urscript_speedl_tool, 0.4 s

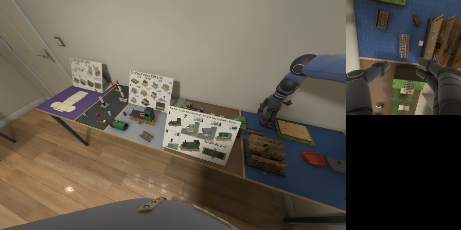R 588 583 512, 0 100 0, -27 0 -96, 69, tips 0 -47 176, 15 45 178, -15 45 178. Base. Camera 749, 0 73 68, 100 1 0

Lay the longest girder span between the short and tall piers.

speedl(in_tool([0.064, -0.002, 0.114, 0.00, 0.00, 0.00]), a=5)
rq_move(138)
set_thumb([0.000, 0.000, 0.000])
set_index([0.000, 0.000, 0.000])
set_middle([0.000, 0.000, 0.000])
set_base([0.000, 0.000, 0.000])
